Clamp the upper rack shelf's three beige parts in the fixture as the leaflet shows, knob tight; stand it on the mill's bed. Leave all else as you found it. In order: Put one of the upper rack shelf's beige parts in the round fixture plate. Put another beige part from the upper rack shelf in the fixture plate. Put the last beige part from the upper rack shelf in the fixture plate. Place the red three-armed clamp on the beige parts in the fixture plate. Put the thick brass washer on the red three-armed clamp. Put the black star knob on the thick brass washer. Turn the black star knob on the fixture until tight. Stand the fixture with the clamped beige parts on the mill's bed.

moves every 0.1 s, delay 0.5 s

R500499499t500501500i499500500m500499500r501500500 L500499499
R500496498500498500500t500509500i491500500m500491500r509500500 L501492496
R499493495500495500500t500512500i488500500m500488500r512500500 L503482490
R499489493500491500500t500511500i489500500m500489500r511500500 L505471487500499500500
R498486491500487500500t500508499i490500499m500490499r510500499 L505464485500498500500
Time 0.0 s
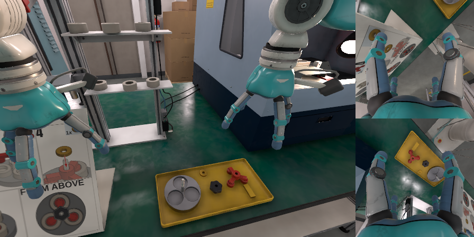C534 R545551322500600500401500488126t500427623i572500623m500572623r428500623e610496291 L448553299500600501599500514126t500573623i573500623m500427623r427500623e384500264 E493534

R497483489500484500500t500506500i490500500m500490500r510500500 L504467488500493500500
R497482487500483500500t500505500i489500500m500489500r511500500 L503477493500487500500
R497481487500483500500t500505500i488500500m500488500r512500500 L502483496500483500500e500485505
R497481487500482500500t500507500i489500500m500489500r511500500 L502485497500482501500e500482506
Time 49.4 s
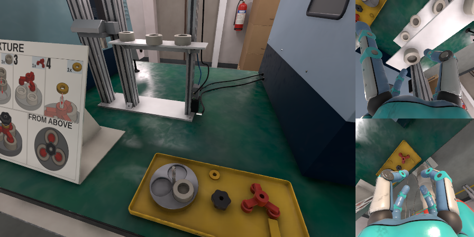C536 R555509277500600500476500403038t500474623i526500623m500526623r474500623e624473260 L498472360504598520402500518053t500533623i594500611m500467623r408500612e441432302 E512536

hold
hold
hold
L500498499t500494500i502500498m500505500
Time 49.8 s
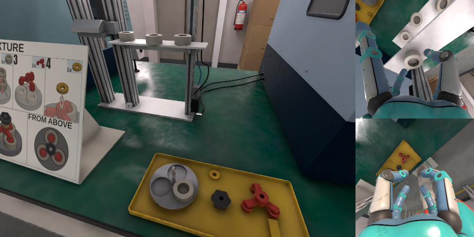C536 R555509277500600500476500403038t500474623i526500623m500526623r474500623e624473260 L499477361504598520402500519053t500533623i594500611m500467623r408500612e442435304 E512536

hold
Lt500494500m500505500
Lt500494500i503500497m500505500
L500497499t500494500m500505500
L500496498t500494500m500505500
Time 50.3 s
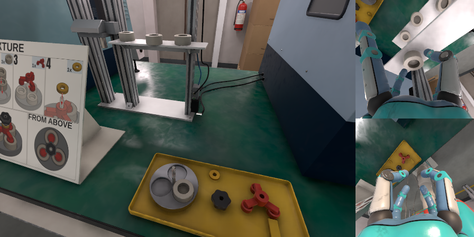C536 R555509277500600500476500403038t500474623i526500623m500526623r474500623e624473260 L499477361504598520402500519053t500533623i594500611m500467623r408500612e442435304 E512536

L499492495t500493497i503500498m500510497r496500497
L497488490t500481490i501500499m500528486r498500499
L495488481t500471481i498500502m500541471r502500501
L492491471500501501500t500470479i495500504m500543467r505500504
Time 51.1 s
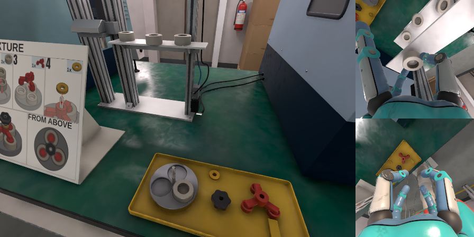C536 R555509277500600500476500403038t500474623i526500623m500526623r474500623e623473260 L499474356504598520402500518035t500522623i594500611m500474623r407500612e439432303 E512536

L490518456500516500500
L491527462499516500500i496500502m500543468r501500500
L492535469499517500500i496500503
L494539475500518500500i495500503
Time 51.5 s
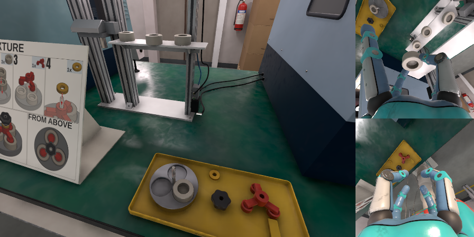C536 R555509277500600500476500403038t500474623i526500623m500526623r474500623e624473260 L495474341506598520404500528034t500521622i589500615m500474623r415500618e428428301 E512536

L495542478500518500500
L496545479499517500500i501500499
L496546481499516500500i501500499m500543467
L496546481500516500500i499500500e498521508
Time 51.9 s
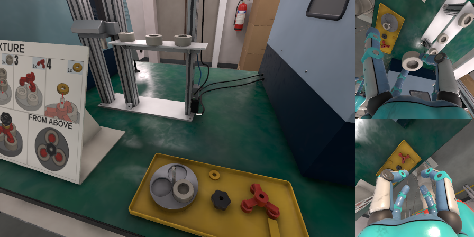C536 R555509277500600500476500403038t500474623i526500623m500526623r474500623e624473260 L491485323511598518414500551034t500521622i583500618m500474623r416500618e415428299 E512536

L496547481500516500500e500521508
L496546481500516500500i497500501
L496546481500516500500i497500501
L496546481500516500500
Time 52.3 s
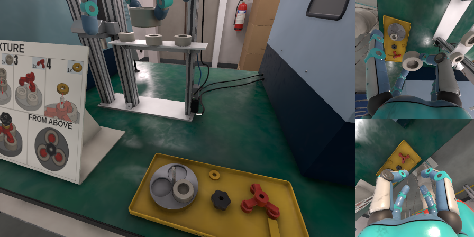C536 R555509277500600500476500403038t500474623i526500623m500526623r474500623e624473260 L489505313515598514430500572034t500521622i580500620m500474623r420500620e410436302 E512536

L497546482500515499500
L497545484500514499500e505528506
L498541487500510500500
L500536491501505500500
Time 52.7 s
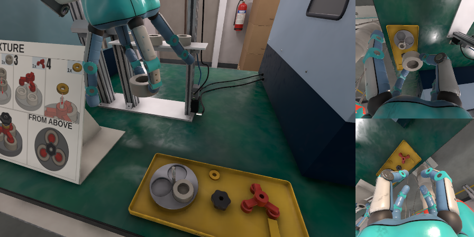C536 R555509277500600500476500403038t500474623i526500623m500526623r474500623e624473260 L487529304518598510453500588034t500521622i577500621m500474623r420500620e411450307 E512536

L501535493500502500500
L501533495
L501526497e508522500
L501518497e506514500
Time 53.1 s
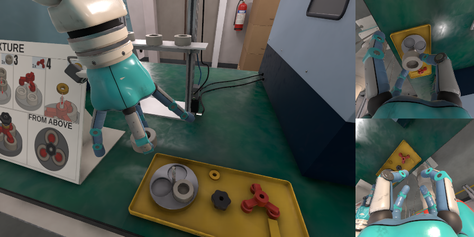C536 R555509277500600500476500403038t500474623i526500623m500526623r474500623e624473260 L486547298520598506471500596034t500521622i576500621m500474623r420500620e412460309 E512536

L501509498
L500503499
hold
hold
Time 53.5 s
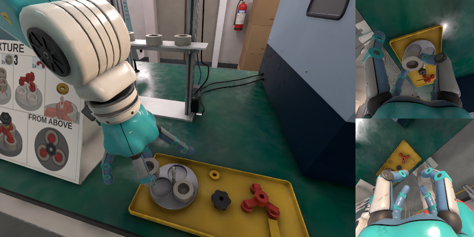C536 R555509277500600500476500403038t500474623i526500623m500526623r474500623e624473260 L487563295520598505474500597034t500521622i576500621m500474623r420500620e416473310 E512536

hold
L508504502499500501500
L514510505498500502500
L512512504
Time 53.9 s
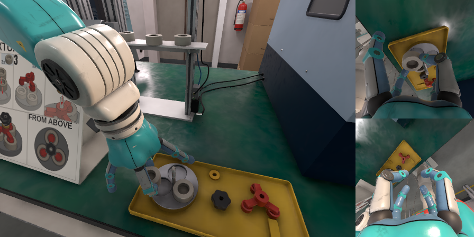C536 R555509277500600500476500403038t500474623i526500623m500526623r474500623e624473260 L487567295520598505474500596034t500521622i576500621m500474623r420500620e417477310 E512536

L506510501499500501500
L502509500
L501508500t500472482
L500506499
L499505499
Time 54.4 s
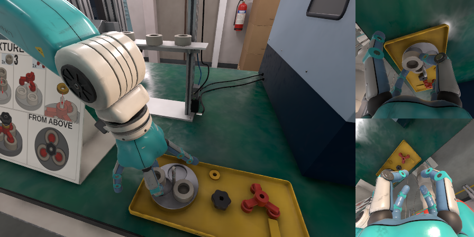C536 R555509277500600500476500403038t500474623i526500623m500526623r474500623e624473260 L490570296519598504474501596034t500521622i576500621m500474623r420500620e421479310 E512536

hold
L500500499
hold
hold
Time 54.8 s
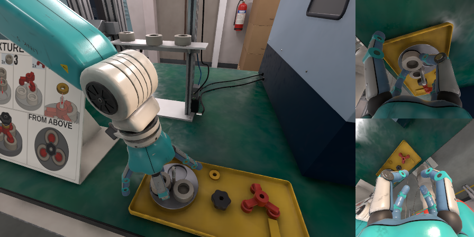C536 R555509277500600500476500403038t500474623i526500623m500526623r474500623e623473260 L492575296518598503474502597034t500521622i576500621m500474623r420500620e423483310 E512536

R492504507500502500500e494492506 L500498500t500478488m500536478r496500498
R483511514500504500500e488493513 L500496500t500492497m500514495r499500499
R478521519500505500500 L499486500t500501500m500499500r501500500e501488502
R477531520500507500500 L499474500t500502500m500498500r501500501
R482540515500508500500 L498466502500499501500t500502500m500497500
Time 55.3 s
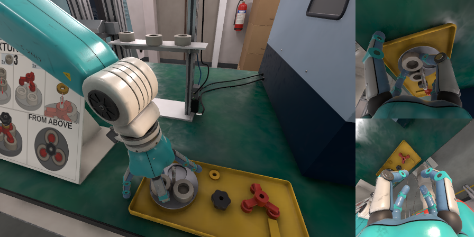C536 R555509277500600500476500403038t500474623i526500623m500526623r474500623e624473260 L492576296518598503474502596034t500521622i576500621m500474622r420500620e423484310 E512536

R488547509501508500500 L496463505500498501500t500503500m500497500r499500500
R493550504501508500500 L492458510500495501500t500508500i510500495m500494500r493500495e486466500
R496550501501507500500 L488453515499493501500i512500494m500497500r489500493e483462497
R497546501501505500500 L487450518499493502500i511500493m500498500r492500494e479462495
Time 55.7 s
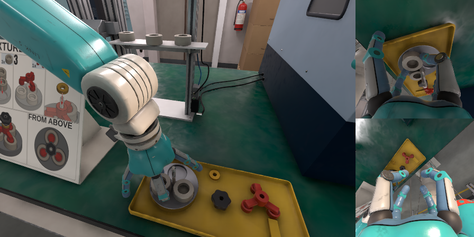C536 R549514283500600500471500404038t500474623i526500623m500526623r474500623e619472265 L492574296518598503474502596037t500523623i576500621m500473623r420500620e423482310 E512536

R497542501500503500500 L486450518499493502500t500502500i510500493r489500491e481464492
R497539501 L486450518500493502500t500501500i509500493
R497536501 L487450518499492501500
R497527502501500500500 L487450518499492501500i504500496
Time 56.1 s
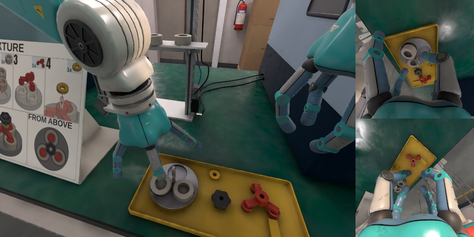C536 R543535288500600499460500409038t500474623i526500623m500526623r474500623e613485268 L490558299517599504470502595045t500527623i578500621m500469623r417500619e419470311 E512536

R498520501 L486451518499492502500
R499510500 L486450518499493502500r495500496
R500502500 L487450519500493502500
R500499499 L486450519500492502500
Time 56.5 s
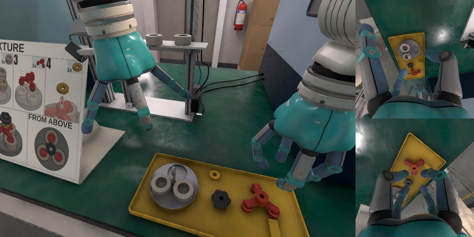C536 R542557289500600499455499411038t500474623i526500623m500526623r474500623e609498266 L483534309514599505458502591052t500533623i593500611m500467623r410500614e408451306 E512536

L486450518499492502500e494479488
L487450518499493502500i500500501
L487451519500492502500
L487453523500491502500i500500501
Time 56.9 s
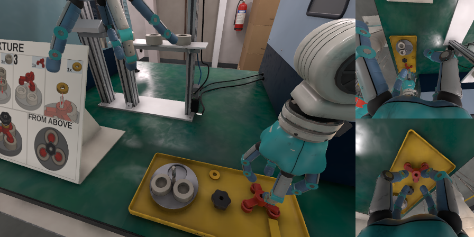C536 R541565290500600500455500411038t500474623i526500623m500526623r474500623e608502265 L477515316512599505448502586053t500533623i595500609m500467623r408500612e402443302 E512536

L487455526499491501500
L488460533499492501500
L489468539499493502500i501500499
L492480544499493502500
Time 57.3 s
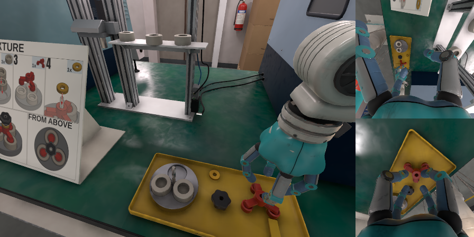C536 R541565290500600500455500411038t500474623i526500623m500526623r474500623e608502265 L471494325508600505439501579053t500533623i596500608m500467623r404500609e399434297 E512536

L495490546500493501500
L499496542500495501500i502500498
L503498535
L505499527501499500500
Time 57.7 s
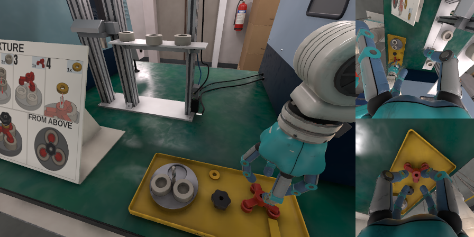C536 R541565290500600500455500411038t500474623i526500623m500526623r474500623e608502265 L465473339506600505428501569053t500533623i595500610m500467623r404500609e404429296 E512536

L505499520
L502499512
L501499505
hold
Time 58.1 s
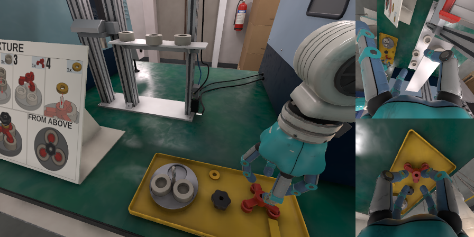C536 R541565290500600500455500411038t500474623i526500623m500526623r474500623e608502265 L463469356503600503422501563053t500533623i595500610m500467623r404500609e415431300 E512536

hold
R499506497500501500500 L496505503
R499512495 L493511508
R499515496 L493513508
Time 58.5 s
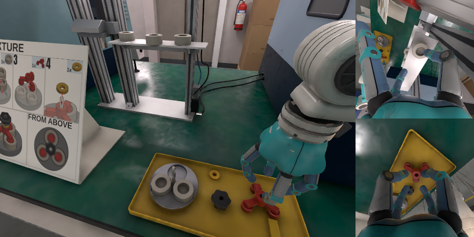C536 R541565290500600500455500411038t500474623i526500623m500526623r474500623e608502265 L464470366503600504422500562053t500533623i594500610m500467623r404500609e426434304 E512536

R499513498 L495511505
R500511498 L497509502
R500508498 L498508501
R500504499
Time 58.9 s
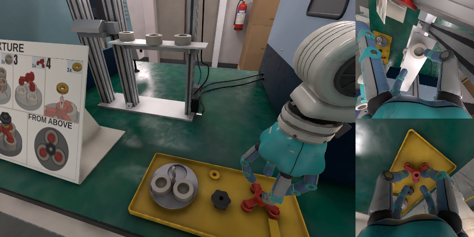C536 R541566289500600500454500411038t500474623i526500623m500526623r474500623e608502265 L464471367503600504422500562053t500533623i594500610m500467623r404500609e426435304 E512536

L500501499
hold
L500498499
Rt500504500i496500500m500495500r505500500 Lt500496500m500504500
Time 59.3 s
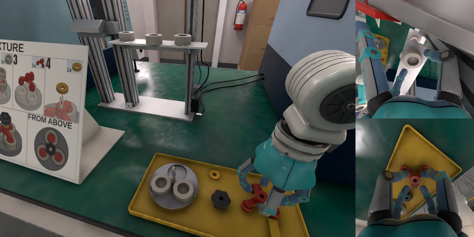C536 R541572288500600500454500411038t500474623i526500623m500526623r474500623e607506263 L462476370503600504422500562053t500533623i594500610m500467623r404500609e426438305 E512536

Rt500512500i488500500m500488500r512500500 L500498498m500505500
Rt500512500i488500500m500487500r513500500 L500498497t500496500m500505500
R500498499t500512500i488500500m500488500r512500500 L500497497t500496500m500505500
R500497499t500510494i485500491m500483490r517500490 Lt500496500m500505500
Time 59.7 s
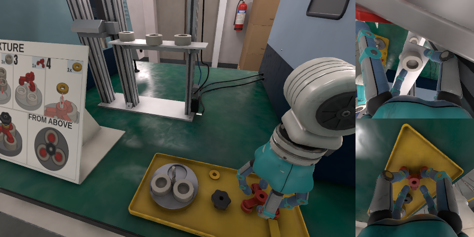C536 R541574288500600500454500411038t500474623i525500623m500526623r474500623e607506263 L461478370503600504422500562053t500533623i594500610m500467623r404500609e425439306 E512536

R500493499t500521485i471500478m500468475r532500475 Lt500496500m500505500
R500487499t500528476i463500465m500460461r540500461 L500496498t500500501m500502500
R500483499i464500468m500461464r540500463 L501492495t500489496i501500499m500516493r501500501
R500482499t500527479i465500469m500461464 L503488490t500478489i498500502m500530483r503500503
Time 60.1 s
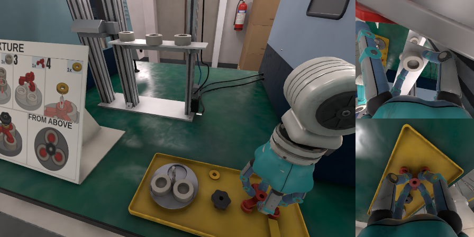C536 R541574288500600500454500411021t500483624i517500624m500518625r482500625e607506263 L461478369503600504422500562044t500529623i594500610m500472623r404500609e424439306 E512536

R499480500500501500500t500526480i465500470 L503489479t500471482i495500504m500538473r506500505
R499477500500502500500 L502491469500501500500i494500505r507500505
R498473501500502500500 L500494466500506500500t500471483i494500504m500539473r506500504e472487488
R497471502500502500500 L501497467500511500500t500471482i495500504m500541470r505500504
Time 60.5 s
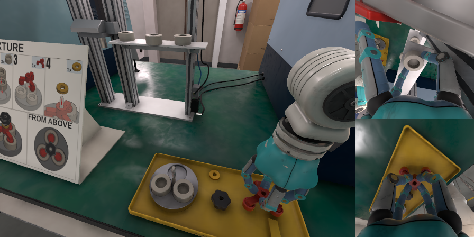C536 R541570288500600500454500411017t500486622i514500621m500516623r484500623e608505263 L462477369503600504422500562039t500527624i594500610m500474624r404500609e424438305 E512536

R497475503500502500500 L502500468500515500500i496500503r506500504
R497481503 L501502470500518500500i495500503
R498489502 L501502471500519500500i498500501
R499494500 L502503471499519500500r504500502
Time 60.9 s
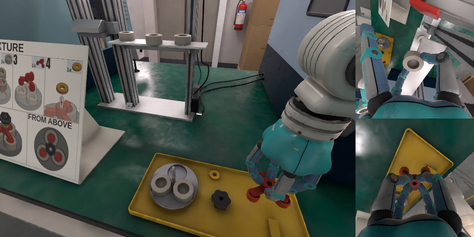C536 R541561288500600500452500412017t500486621i514500621m500516623r484500623e609501265 L463474359503600504423500564034t500524622i590500614m500476622r411500614e417434303 E512536

L504506473499519500500i498500501r504500502
L505510475500519499500
L506513478500518499500i496500502r504500502
L508515481500518500500
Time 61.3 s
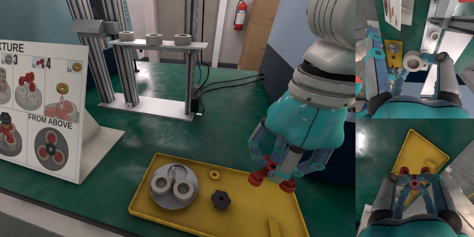C536 R540552290500600500450500413017t500486621i514500621m500516623r484500623e608496267 L464475344504600504444499583034t500523622i583500619m500476622r417500618e406431298 E512536

Rt500525481i466501471m499461464r540501463 L508515484500519500500
Ri466501471m499461463 L508515487499519500500i497500501r502500501
Ri466501471m499460463r540501462 L508516489499519500500
Ri466501471m499460463r540501462 L510518490500519500500i497500501
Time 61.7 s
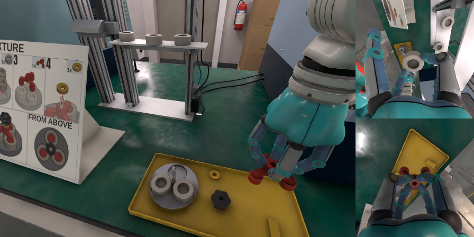C536 R540552290500600500450500413017t500486621i514500621m500516623r484500623e608496268 L467480334505600502469500595034t500523622i581500619m500476622r421500620e401433297 E512536

Ri466501471m498461463r540501462 L511520491500518499500
Ri466501471m498461463r540501462 L511521491500518499500
Ri466501471m498461463r540501462 L511522491500519500500
Ri466501471m498461463r540501462 L512523492500519500500e510509507
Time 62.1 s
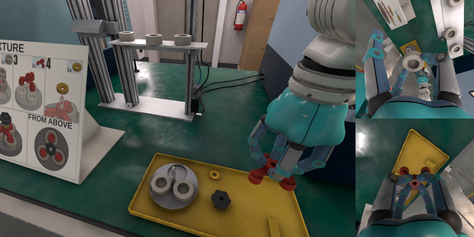C536 R540552290500600500450500413017t500486621i514500621m500516623r484500623e608496268 L470487328505600500494500600034t500523622i578500621m500476622r423500621e401435298 E512536

Ri466501471m498461463r540501462 L512523492500519499500
Ri466501471m498461463r540501462 L512523492501519499500t500476486i498500501m500535477r502500500
Rt499525482i466501472m498461463r540501462 L512523492500518500500t500481491i496500502m500528485r503500501
Rt499525482i466501472m498461463r540501462 L512523492500518500500t500487495m500521491r503500501
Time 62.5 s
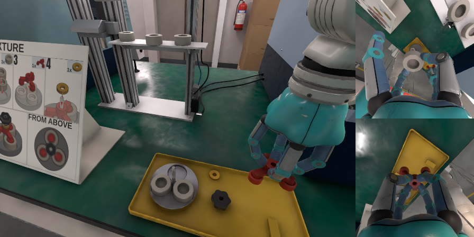C536 R540552290500600500450500413017t500486621i514500621m500516623r484500623e608496268 L475497325505600499523500597034t500523622i576500621m500476622r424500622e403440301 E512536

Rt499525482i466501472m498461463r540501462 L512523492500519500500i499500501r501500500
Rt499525482i466501472m498461463r540501462 L512523492500519500500t500486494i501500500
Rt499525482i466501472m498461463r540501462 L513523492500518499500i502500499r499500500
Rt499525482i466501472m498461463r540501462 L513523492500518499500
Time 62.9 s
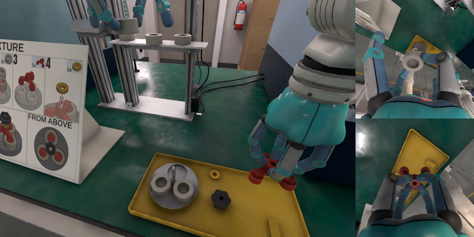C536 R540552290500600500450500413017t500486621i514500621m500516623r484500623e608495268 L480508322505600498550500587034t500524622i575500622m500476622r425500622e407445304 E512536

Rt499525482i466501472m498461463r540501461 L512523492501519500500
Rt499525482i466501472m498460463r540501461 L512523492501519500500
Rt499525482i466501472m498460463r540501462 L512523492500519499500
Rt499525482i466501472m498460462r540501462 L512523492500518499500
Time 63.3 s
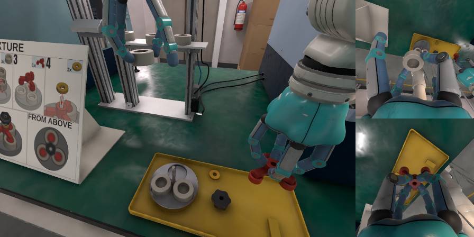C536 R540552290500600500450500413017t500486621i514500621m500516623r484500623e608495268 L487520318504600496575500566035t500525623i574500623m500476623r427500622e414453308 E512536

Rt499525482i466502473m498460463r540501462 L512523492500518500500r499500499
Rt499525482i466502473m498460463r540501462 L512523492500519500500
Rt499525482i467502473m498460462r540501462 L511524493500519500500
Rt499525482i467502473m497460462r540501462 L510525493500518499500
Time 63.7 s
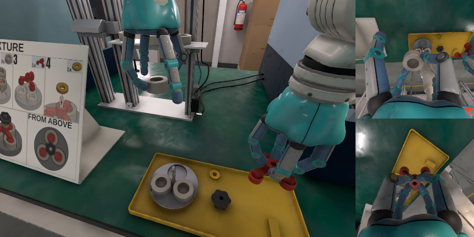C536 R540552290500600500450500413017t500486621i514500621m500516623r484500623e608495268 L491530315502600495589500545035t500525623i575500622m500476623r426500623e419458310 E512536

Rt499525482i467502473m497460462r540501462 L509526493500513499500e514514500
Rt499525482i467502473m497460462r540501461 L507529494501507500500
Rt499525482i467502473m497460462r540501461 L505532495501503500500
Rt499525482i467502473m497460462r540501461 L503533495
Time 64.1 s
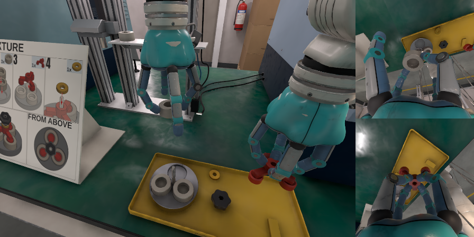C536 R540552290500600500450500413017t500486621i514500621m500516623r484500623e608495268 L497541312501600495598500518035t500525623i575500622m500476623r425500622e426466311 E512536

Rt499524482i467502473m497460462r540501461 L502528495
Rt499524483i467502474m497460462r540501462 L502520497
Rt499524483i467502474m497460462r540501462 L501510498
Rt499524483i467502474m497460462r540501462 L500503498
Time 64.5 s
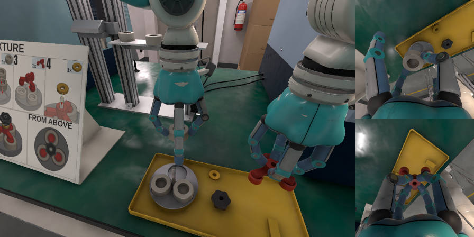C536 R540552290500600500450500413017t500486621i514500621m500516623r484500623e608496268 L500555310500600495600500501035t500525623i575500622m500476623r425500622e432473312 E512536

Rt499524483i467502474m497460462r540501461
Rt499524483i467502474m497460462r540501461
Rt499524483i467502474m497460462r540501461
Rt499524483i467502474m497460462r540501461
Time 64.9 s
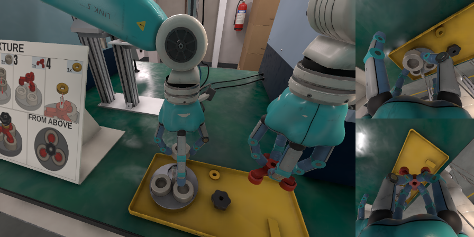C536 R540552290500600500450500413017t500486621i514500621m500516623r484500623e608496268 L501567308500600495600500501035t500525623i575500622m500476623r425500622e436482310 E512536

Rt499524483i467502474m497460462r540501461 L499499498
Rt499524483i467502474m497460461r540502461 L497505491504500500500
Rt499524483i467502475m497460462r540502461 L494510485507500500500
Rt499524483i468502475m497460462r540502461 L495511486506500500500
Rt499524483i468502475m497460461r540502461 L497511491504500500500
Rt499524483i467502475m497460461r540502461 L499510496
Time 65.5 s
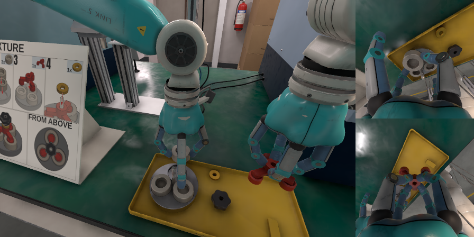C536 R540552290500600500451500413017t500486621i514500621m500516623r484500623e608496268 L501567308500600495600500501035t500525623i575500622m500476623r425500622e436482310 E512536

Rt499524483i468502475m497460461r540502461 L500508498
Rt499524483i468502475m497460461r540502461 L500506499
Rt499524483i468502475m497460461r540502461 L500505499
Rt499524483i468502475m497460461r540502461 L500503500
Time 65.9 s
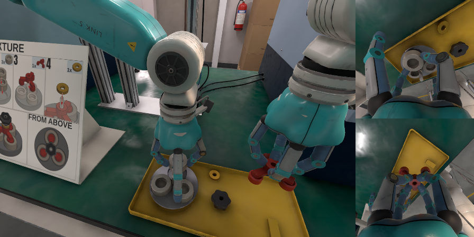C536 R540552290500600500450500413017t500486621i514500621m500516623r484500623e608496268 L500572304500600503600500501035t500525623i575500622m500476623r425500622e436484310 E512536

Rt499524483i468502475m497460461r540502460 Lt500482492m500526487
Rt499524483i468502475m497460461r540502460 Lt500480490m500530483
Rt499524483i468502475m497460461r540502460 Lt500477487m500534479
Rt499524484i468502476m497460461r540502461 L499500500t500473484m500539473
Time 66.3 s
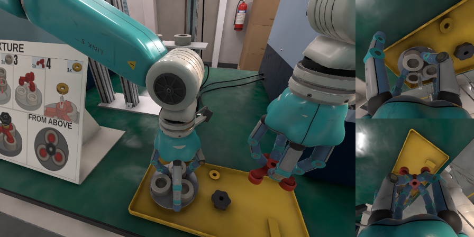C536 R540552290500600500450500413017t500486621i514500621m500516623r484500623e608496268 L499575303500600503600500501035t500524622i575500622m500476623r425500622e437487310 E512536

R500498500t499524484i468502476m497460461r540502461 L499499499t500471482m500541469
Rt499524484i468502476m497460461r540502461 L499498498
Rt499524484i468502476m497460461r540502461 L499499498m500541469
Rt499524484i468502476m497460461r540502461 L499500499t500476487i499500500m500536477r501500501
Rt499524484i468502476m497460461r540502461 Lt500482492i497500501m500528485r503500502
Rt499524484i468502476m497460461r540502461 L500499500t500487495m500521491
